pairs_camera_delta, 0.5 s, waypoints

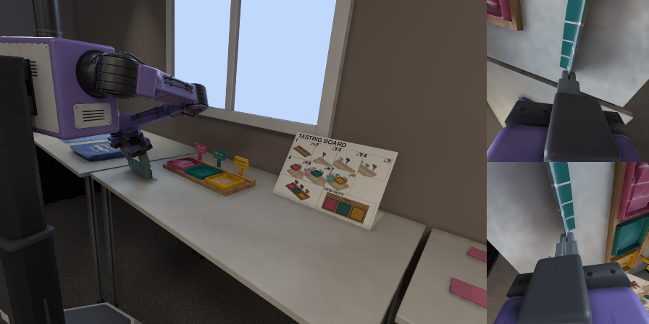R -432 16 1207, 16 84 52, 66 -48 58, 2. L -560 -25 1316, 16 84 52, -65 48 -58, 2. Base. Camera 473, 8 -95 -29

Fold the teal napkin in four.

R: position x=-22 y=+30 z=-17 rotation rx=+8.2 ry=+2.4 rz=-6.7 grip=-1 | L: position x=-22 y=+30 z=-17 rotation rx=+8.1 ry=+2.6 rz=-6.6 grip=-1 | base forward=+0 left=+0 turn_left=+0.0
